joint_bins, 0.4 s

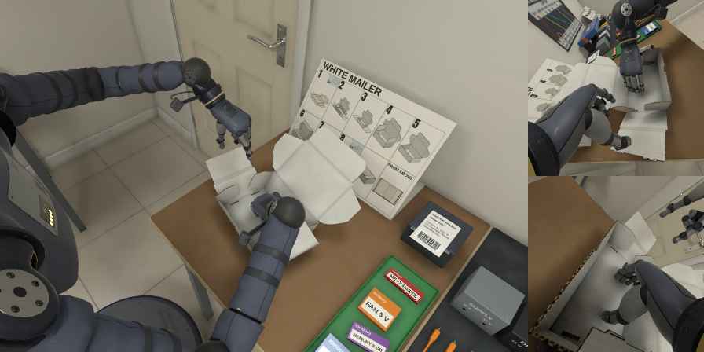R joints 32 21 -34 90 61 -75 -59, 530 -70 819, 19 1 -98, 3 100 2, 69, tips 14 4 124, 21 90 125, 4 87 125, -12 90 122, -27 90 109. L joints 55 41 -54 99 79 -66 -19, 541 106 946, 1 -6 -100, -43 90 -6, 52, tips 15 -2 124, 15 -93 125, 7 -44 74, -10 -40 66, -22 -39 59. Torso joints 704. Base. Camera 245 -478 1569, 37 55 -75, 84 -55 1

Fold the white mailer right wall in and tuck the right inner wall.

128 128 128 128 128 128 128 144 127 124 128 128 130 128 128 129 128 128 128 128 128 128 128 138 113 117 134 79 112 209 169 128 134 128 128 123 128 128 128 128 128 128 128 128 128 128 128 128 128 128
